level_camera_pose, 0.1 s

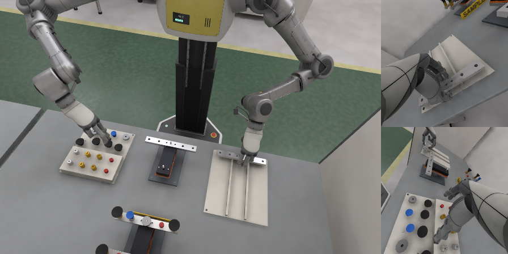R -332 727 504, 0 100 0, 83 0 -55, 104, tips 9 -10 133, 26 112 135, 6 113 135, -11 43 72. L 265 828 469, 0 100 0, 20 0 98, 40, tips 14 -23 134, 26 -79 135, 7 -78 135, -11 -44 71. Base. Camera 860, 4 80 60, 100 -5 0
R417682376500600500583500445104t500500500i500500500m500500500r500500500 L566707367500600500520500598040t500500500i500500500m500500500r500500500 B500500500

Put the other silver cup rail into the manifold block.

L566707367500600500520500598036t501497500i500504500m500503500
